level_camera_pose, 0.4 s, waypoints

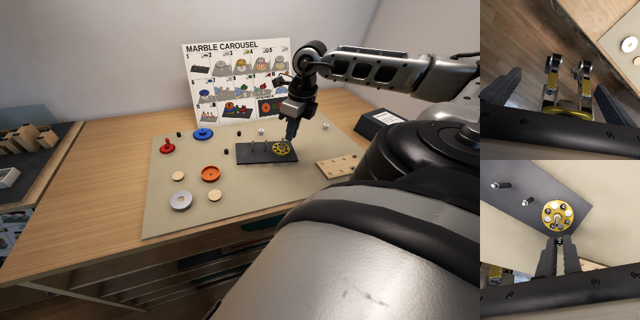R 155 332 430, 1 100 -1, 65 0 76, 11. L -288 115 21, 0 100 0, 70 0 72, 110. Base. Head -46 46. Camera 1229, 0 72 70, 100 0 0
R539583358501600499565500576011 L428529255500600500570500572110 B500500500 E500500

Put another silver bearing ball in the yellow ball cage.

R539586358500600500565500576000
